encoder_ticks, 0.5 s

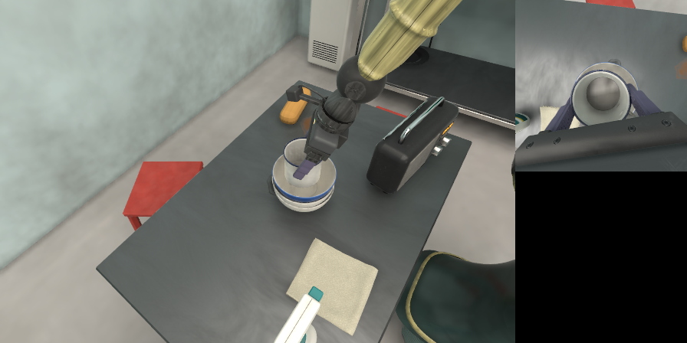R joints -25 40 -2 114 13 3 -12, 550 208 171, 35 14 -93, 39 -92 1, 87. Torso joints 680. Camera 331 593 668, 43 -46 -77, -79 -61 -8
1768,2507,2027,3347,2192,2086,1912,87,680

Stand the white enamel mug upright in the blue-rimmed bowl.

1783,2571,2048,3341,2189,2026,1911,70,681
